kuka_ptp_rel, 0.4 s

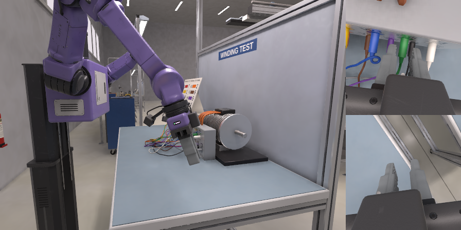R joints 161 29 -23 115 -29 -22 18, 469 -473 166, 33 -10 -94, -30 -96 0, 22. L joints 128 -10 35 94 87 44 -90, 563 1 129, 51 6 -86, 13 -99 0, 22. Torso joints 767. Base. Camera 357 -955 351, 12 98 -14, 99 -12 -1

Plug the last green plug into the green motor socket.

R: PTP_REL {A1 -0.33, A2 0.01, A3 0.19, A4 -0.22, A5 0.04, A6 -0.02, A7 0.07}
L: PTP_REL {A1 11.15, A2 4.68, A3 3.59, A4 12.46, A5 2.35, A6 3.08, A7 1.74}
